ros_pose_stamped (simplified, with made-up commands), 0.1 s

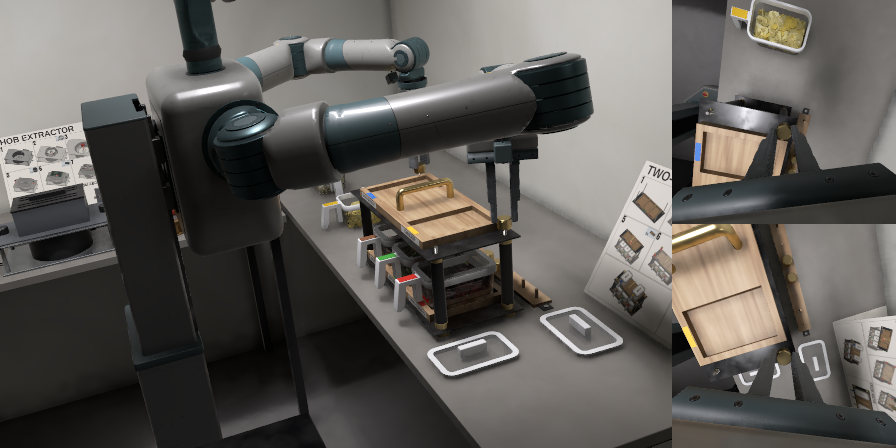R 562 -101 226, 0 0 -100, 90 -43 0, 27. L 563 297 226, 0 0 -100, 94 35 0, 27. Base. Camera -117 -1295 820, 25 89 -39, 94 -32 -12
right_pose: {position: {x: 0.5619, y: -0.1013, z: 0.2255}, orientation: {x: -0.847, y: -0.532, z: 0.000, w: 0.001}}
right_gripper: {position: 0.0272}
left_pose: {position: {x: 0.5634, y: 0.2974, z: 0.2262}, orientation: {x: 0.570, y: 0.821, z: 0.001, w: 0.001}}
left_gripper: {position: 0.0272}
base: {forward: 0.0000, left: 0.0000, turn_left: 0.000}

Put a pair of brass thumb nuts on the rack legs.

right_pose: {position: {x: 0.5627, y: -0.1015, z: 0.2165}, orientation: {x: -0.847, y: -0.531, z: 0.000, w: 0.001}}
right_gripper: {position: 0.0000}
left_pose: {position: {x: 0.5639, y: 0.2968, z: 0.2179}, orientation: {x: 0.571, y: 0.821, z: 0.001, w: 0.000}}
left_gripper: {position: 0.0007}
base: {forward: -0.0001, left: 0.0000, turn_left: 0.000}
